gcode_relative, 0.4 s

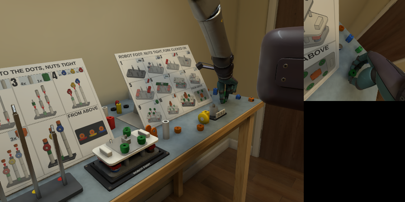R 505 -444 17, 0 0 -100, 27 -96 0, 17, tips 15 32 124, 24 64 125, 6 63 125, -10 43 56, -22 42 51. Base. Camera 52 398 329, 71 -63 -31, -68 -73 -6

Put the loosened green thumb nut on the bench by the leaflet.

G91 G1 X0.0 Y0.0 Z0.0 A0.0 B0.0 C0.0 S29.9
M100 (thumb) 0.1 -5.7 0.2
M100 (index) 0.2 3.6 0.1
M100 (middle) 0.6 4.9 0.3
M100 (ring) 0.1 -2.2 6.4
M100 (little) -0.6 -1.6 3.8
